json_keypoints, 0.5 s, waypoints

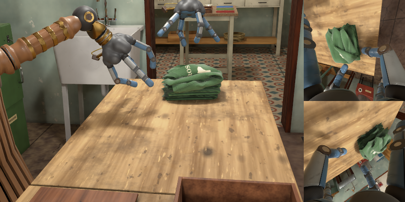R 514 116 130, 63 23 -74, 72 20 67, 71, tips 0 -45 179, 142 0 161, 0 45 179, -145 0 158. L 700 400 191, 0 -37 -93, -53 79 -31, 69, tips 0 44 179, 146 0 157, 0 -45 179, -146 0 158. Camera 611 -1205 500, -5 94 -34, 100 4 -3
{"right": {"points": [439.1, 87.9, 219.7, 481.7, 106.7, 100.2, 546.7, 125.2, 160.7], "thumb": [0.0, -45.3, 179.1], "index": [142.3, 0.0, 160.9], "middle": [-0.1, 45.0, 178.8], "ring": [-145.2, 0.0, 158.2]}, "left": {"points": [700.3, 443.8, 302.6, 676.6, 434.9, 177.1, 723.6, 364.3, 205.0], "thumb": [0.0, 44.1, 178.7], "index": [146.1, -0.1, 157.5], "middle": [0.1, -44.7, 179.2], "ring": [-146.0, 0.2, 157.6]}}

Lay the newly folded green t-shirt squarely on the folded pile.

{"right": {"points": [438.0, 104.7, 215.3, 481.6, 123.6, 96.3, 546.3, 138.9, 156.2], "thumb": [0.0, -44.3, 179.1], "index": [146.0, 0.0, 157.8], "middle": [-0.1, 44.4, 179.0], "ring": [-145.8, 0.0, 157.8]}, "left": {"points": [699.9, 447.5, 302.6, 676.8, 438.4, 177.0, 721.8, 366.8, 205.6], "thumb": [0.0, 44.3, 178.7], "index": [146.4, -0.1, 157.2], "middle": [0.1, -44.1, 179.1], "ring": [-146.0, 0.2, 157.7]}}
